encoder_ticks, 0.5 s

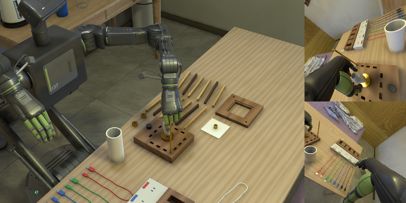R joints 7 115 31 116 -71 79 -142, 368 -326 307, 0 0 -100, 100 0 0, 96, tips 15 -12 123, 21 106 124, 4 106 125, -13 107 122, -28 104 102. L joints 94 35 -85 84 93 -61 -2, 568 86 114, -1 1 -100, -62 78 1, 27, tips 15 -18 124, 15 -76 126, 6 -43 74, -10 -40 66, -22 -39 60. Torso joints 255. Base. Camera 1195 -808 1128, -47 61 -64, 80 59 -3
2125,3361,2395,3373,1238,2942,428,96,15,-12,123,21,106,124,4,106,125,-13,107,122,-28,104,102,3113,2444,1083,3005,3112,1354,2024,27,15,-18,124,15,-76,126,6,-43,74,-10,-40,66,-22,-39,60,255,0,0,2048

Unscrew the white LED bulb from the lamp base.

2126,3354,2390,3382,1230,2939,433,96,15,-12,123,21,106,124,4,106,125,-13,107,122,-28,104,102,3061,2282,1195,2637,3353,1046,1267,26,15,-18,124,15,-76,126,6,-44,74,-10,-40,65,-21,-39,60,260,0,0,2048
